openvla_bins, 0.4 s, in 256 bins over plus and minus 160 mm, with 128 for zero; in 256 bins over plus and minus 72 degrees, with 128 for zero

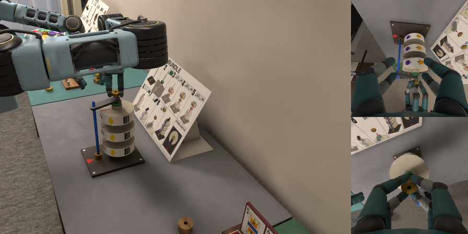R -198 -82 1049, -5 84 54, 15 54 -83, 2, tips 19 -9 129, 19 9 129, -19 8 129, -19 -9 129. L -300 -126 1155, 33 94 -9, 84 -25 48, 56, tips 18 36 131, 19 -36 131, -19 -35 131, -19 35 131. Base. Camera 768, 5 -84 -53

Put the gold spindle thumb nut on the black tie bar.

128 130 129 128 128 128 0 128 128 128 128 128 128 128 128 128 128 128 128 128 128 128 128 128 128 128 128 128 128 128 128 128 128 128 128 128 128 128 128 128 128
